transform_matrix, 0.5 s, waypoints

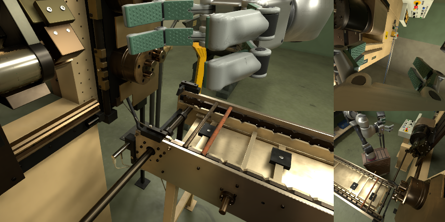R 383 216 1433, -36 93 -8, -93 -35 9, 112. Camera 197 264 1486, 79 -26 -55, -27 -96 6
matrix: -0.052 -0.932 -0.357 0.383 -0.104 -0.351 0.931 0.216 -0.993 0.085 -0.079 1.433; gripper: 0.112

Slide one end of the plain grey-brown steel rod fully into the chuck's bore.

matrix: 0.024 -0.943 -0.332 0.409 -0.157 -0.332 0.930 0.195 -0.987 0.030 -0.156 1.408; gripper: 0.072
